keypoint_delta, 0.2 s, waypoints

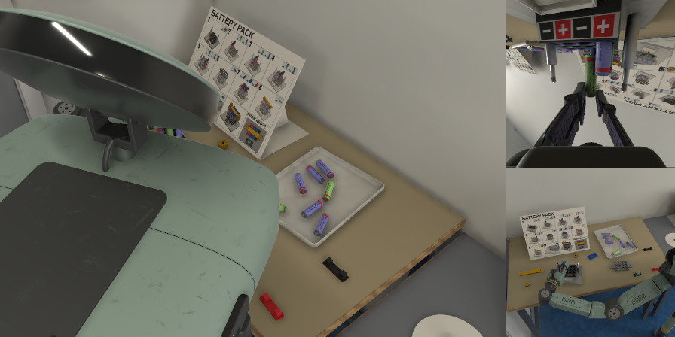R -239 807 1114, 99 8 11, -11 2 99, 17. Base. Camera 925, 0 67 75, 100 0 0

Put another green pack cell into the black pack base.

R501504500498501517501500484
